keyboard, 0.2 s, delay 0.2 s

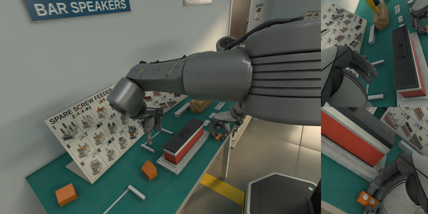R 222 548 643, -1 100 1, -73 -2 68, 19, tips 16 33 134, 26 67 135, 7 68 135, -11 43 71. L -66 387 491, 0 100 0, -25 0 -97, 65, tips 12 -11 134, 26 -91 136, 7 -91 135, -11 -43 71. Base. Camera 565, -5 49 87, 99 11 0

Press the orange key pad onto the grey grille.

R> x19 thumb 0 2 0 index 1 -1 0 ring 0 0 -3 L> x1
